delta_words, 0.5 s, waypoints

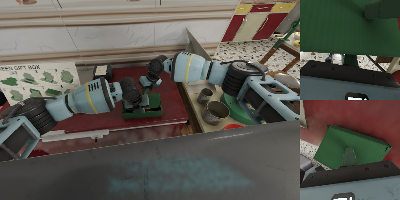R -36 495 433, -38 92 -4, 79 35 51, 0. L -42 529 338, 20 97 13, 98 -21 4, 0. Base. Head -8 52. Camera 609, 0 79 62, 100 0 0

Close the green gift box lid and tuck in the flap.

R left 1 down 13 near 7 tipnear 1 L up 3 away 2 tipaway 0 B500500500
